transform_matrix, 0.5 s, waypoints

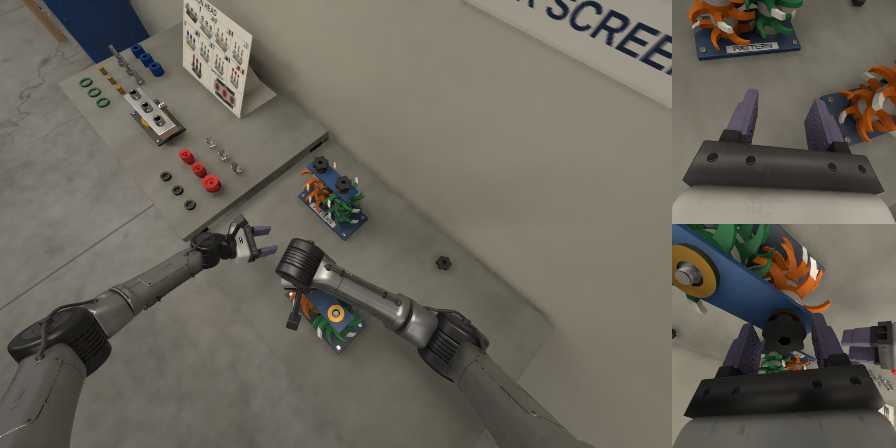R 372 67 223, 0 0 -100, -1 100 0, 58. L 520 199 125, 34 -82 -45, -92 -38 1, 55. Base. Head 0 66. Camera 219 0 918, 41 0 -91, 0 -100 0
right matrix: -1.000 -0.005 0.003 0.372 -0.005 1.000 -0.004 0.067 -0.003 -0.004 -1.000 0.223; gripper: 0.058
left matrix: 0.179 -0.924 0.337 0.520 -0.418 -0.382 -0.825 0.199 0.891 0.007 -0.454 0.125; gripper: 0.055
base: 0.000 0.000 0.000
head: 0.002 1.152

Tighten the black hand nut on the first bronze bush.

right matrix: -0.489 -0.872 0.003 0.371 -0.872 0.489 0.005 0.066 -0.006 0.000 -1.000 0.223
left matrix: 0.179 -0.924 0.337 0.520 -0.418 -0.381 -0.825 0.198 0.891 0.007 -0.455 0.124
head: 0.003 1.152
